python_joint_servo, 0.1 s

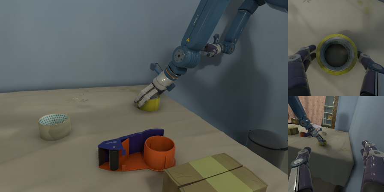R joints 125 38 111 89 -66 -95, 568 -178 214, 57 82 -6, 81 -54 21, 126, tips 0 -75 146, 12 74 147, -12 74 147. L joints 115 6 92 -36 19 107, 683 221 37, 61 -17 -78, -26 -97 0, 101, tips 0 59 146, 12 -59 147, -12 -59 147. Torso joints 682. Camera 408 905 290, 38 -87 -31, -91 -41 4
right.servo_j([2.188, 0.661, 1.939, 1.550, -1.157, -1.656])
right.gripper.move(0.126)
right.move_thumb(0.000, -0.075, 0.146)
right.move_index(0.012, 0.074, 0.147)
right.move_middle(-0.012, 0.074, 0.147)
left.servo_j([2.006, 0.104, 1.613, -0.625, 0.330, 1.864])
left.gripper.move(0.101)
left.move_thumb(0.000, 0.059, 0.146)
left.move_index(0.012, -0.059, 0.147)
left.move_middle(-0.012, -0.059, 0.147)
torso.move(0.682)

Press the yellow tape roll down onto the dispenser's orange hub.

right.servo_j([2.188, 0.660, 1.939, 1.551, -1.157, -1.656])
left.servo_j([1.999, 0.106, 1.603, -0.635, 0.328, 1.873])
left.gripper.move(0.083)
left.move_thumb(0.000, 0.051, 0.146)
left.move_index(0.012, -0.047, 0.147)
left.move_middle(-0.012, -0.047, 0.147)
